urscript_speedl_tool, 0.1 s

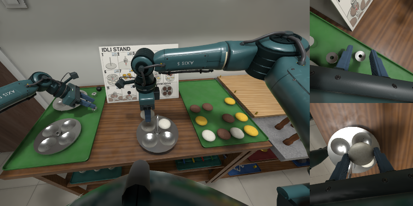R -29 354 315, 0 100 0, -11 0 99, 55. L -320 418 439, 55 79 27, 44 0 -90, 39. Base. Camera 479, 0 69 72, 100 0 0

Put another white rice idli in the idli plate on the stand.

speedl(in_tool([0.001, 0.002, 0.198, 0.00, 0.00, 0.00]), a=5) # right
rq_move(133) # right
speedl(in_tool([0.000, 0.000, 0.000, 0.00, 0.00, 0.00]), a=5) # left
rq_move(165) # left
set_base([0.000, 0.000, 0.00])
